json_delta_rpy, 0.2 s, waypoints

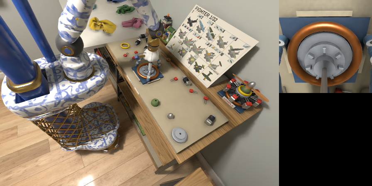R 438 -110 888, 0 0 -100, 50 87 0, 142, tips 0 -82 147, 71 41 147, -71 41 147. Base. Camera 52 -597 1451, 35 49 -80, 88 -47 10

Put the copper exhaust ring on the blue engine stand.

{"arm": {"position": {"x": 0.1, "y": 0.0, "z": 10.8}, "thumb": {"thumb_x": 0.0, "thumb_y": 3.0, "thumb_z": 0.0}, "index": {"index_x": -3.0, "index_y": -1.0, "index_z": 0.0}, "middle": {"middle_x": 2.0, "middle_y": -1.0, "middle_z": 0.0}}, "base": {"forward": 0.1, "left": 0.2, "turn_left": 0.0}}
